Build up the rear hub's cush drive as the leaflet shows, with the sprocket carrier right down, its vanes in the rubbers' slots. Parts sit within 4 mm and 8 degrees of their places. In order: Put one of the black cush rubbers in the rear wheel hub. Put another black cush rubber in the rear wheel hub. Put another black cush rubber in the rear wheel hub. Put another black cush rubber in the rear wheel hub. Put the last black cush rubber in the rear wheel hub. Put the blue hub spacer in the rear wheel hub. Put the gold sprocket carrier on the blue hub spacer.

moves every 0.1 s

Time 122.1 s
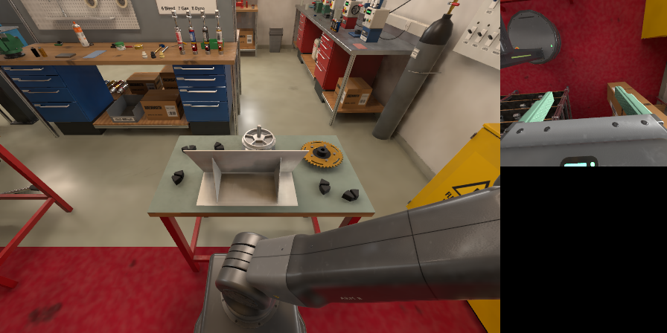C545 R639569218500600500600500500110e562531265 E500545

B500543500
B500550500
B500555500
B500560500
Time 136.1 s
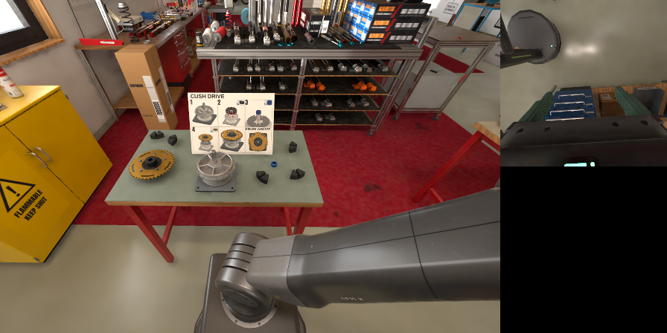C545 R640568218500600500600500500110e565530264 E500545

B500565500
B500561500
B500557500
B500552500
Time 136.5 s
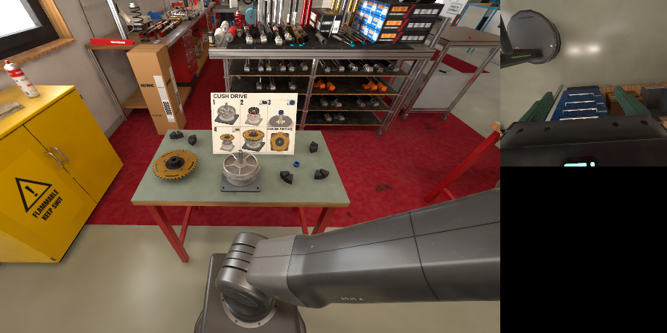C545 R640568218500600500600500500110e565530264 E500545

B500547500
B500541500
B500534500
B500527500
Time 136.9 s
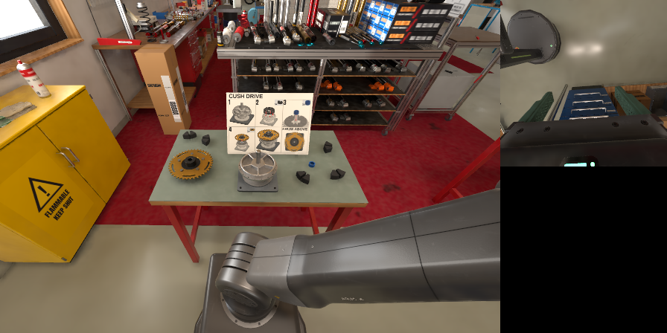C545 R640568218500600500600500500110e564530264 E500545

B500520500
B500512500
B500505500
hold
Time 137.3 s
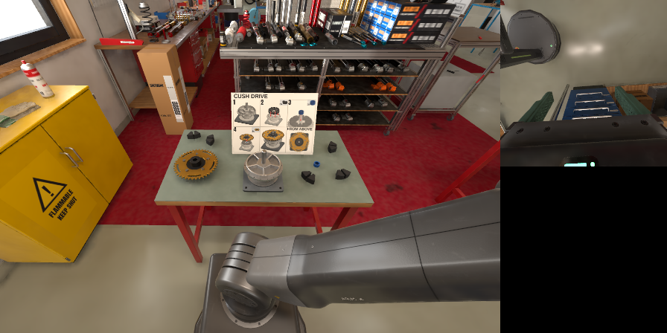C545 R640568218500600500600500500110e562530264 E500545

hold
hold
hold
B504501500
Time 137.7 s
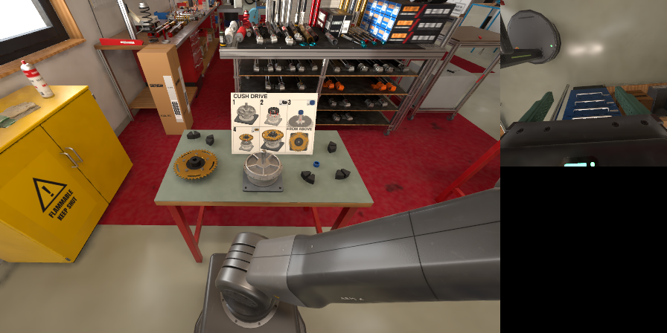C545 R640568218500600500600500500110e561530264 E500545

B515502500
B529503500
B542505500
B551507500
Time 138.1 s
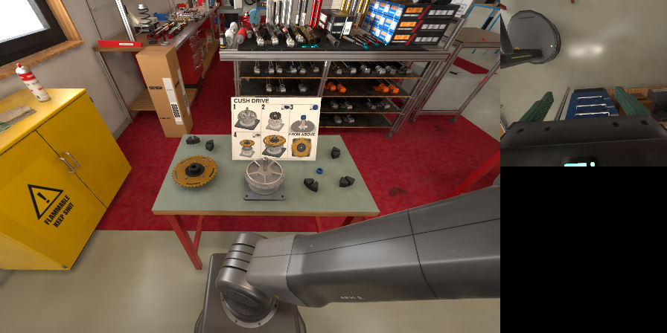C545 R640568219500600500600500500110e561530262 E500545

B555507500
B553506500
B546506500
B535505500
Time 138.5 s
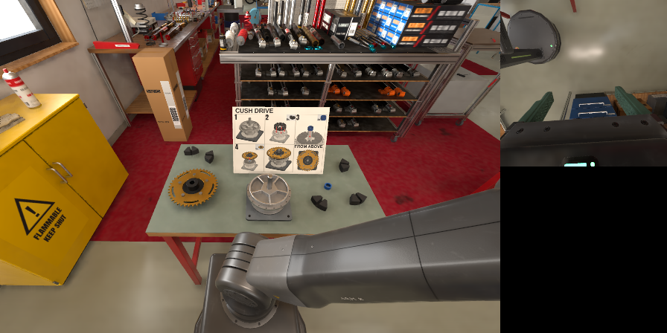C545 R640568218500600500600500500110e562530262 E500545

B521502500
hold
hold
hold
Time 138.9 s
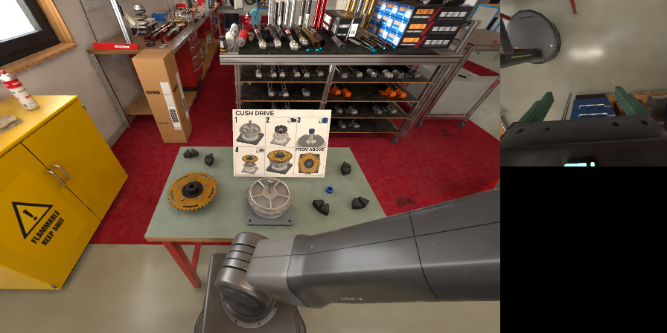C545 R640568218500600500600500500110e561530265 E500545

hold
hold
hold
hold
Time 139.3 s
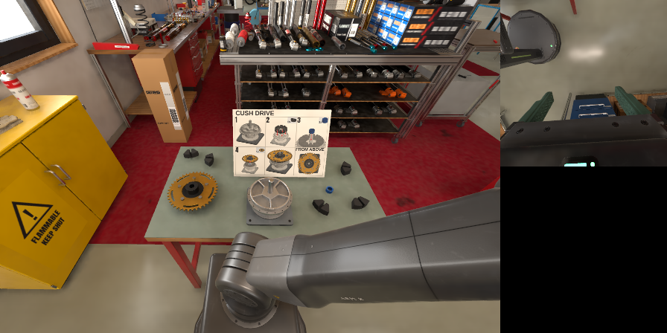C545 R640568218500600500600500500110e561530264 E500545

R498501507
R496503515500499500500
R494504522500498500500
R493505528500498500500
